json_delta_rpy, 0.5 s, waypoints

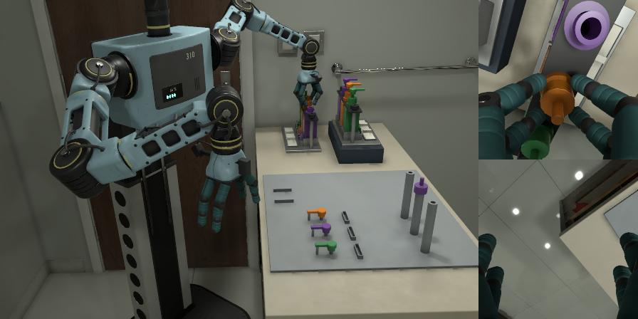R 471 -231 247, 0 0 -100, 0 100 0, 112, tips 19 -66 131, 19 66 131, -19 66 131, -19 -66 131. L 125 683 169, 0 0 -100, -52 -85 0, 21, tips 18 19 131, 19 -19 131, -19 -19 131, -19 18 131. Base. Camera 979 -811 720, -58 70 -43, 78 62 -4

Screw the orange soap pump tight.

{"right": {"position": {"x": 0.0, "y": -0.7, "z": -0.1}}, "left": {"position": {"x": 0.0, "y": -0.3, "z": 0.1}, "rotation": {"roll": 0.1, "pitch": 0.2, "yaw": 55.3}, "grip": 0.18, "index": {"index_x": 0.0, "index_y": 0.1, "index_z": 0.1}, "middle": {"middle_x": 0.0, "middle_y": -0.3, "middle_z": 0.1}, "ring": {"ring_x": 0.0, "ring_y": 0.3, "ring_z": 0.1}}, "base": {"forward": -0.1, "left": 0.0, "turn_left": 0.1}}
